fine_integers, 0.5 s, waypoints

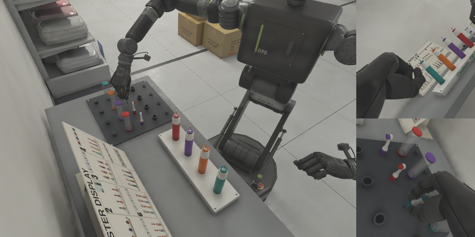R 395 -515 52, 0 0 -100, 94 33 0, 6, tips 15 37 124, 24 58 125, 6 58 125, -10 43 56, -22 42 51. L 387 248 118, 55 -57 -61, -25 59 -77, 0, tips 35 -65 102, 21 -42 64, 6 -40 64, -10 -38 59, -22 -37 55. Base. Camera 916 159 741, -57 -40 -72, -59 80 2
39478,-51473,5178,-18200,-25602,-22,566,1485,3736,12410,2419,5776,12534,584,5828,12457,-997,4306,5553,-2190,4151,5057,38661,24842,11806,-6590,24004,-10785,0,3475,-6511,10222,2074,-4218,6372,576,-3981,6420,-995,-3768,5879,-2214,-3741,5485,0,0,0

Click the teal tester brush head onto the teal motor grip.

39676,-50107,13949,-18198,-25602,-23,0,1610,4700,12116,2269,5258,12363,635,5512,12358,-1010,4333,5543,-2115,4064,5106,38672,24840,11803,-6597,24009,-10786,0,3475,-6486,10138,2076,-4214,6368,576,-3982,6408,-999,-3771,5872,-2174,-3715,5490,-8,-4,-3
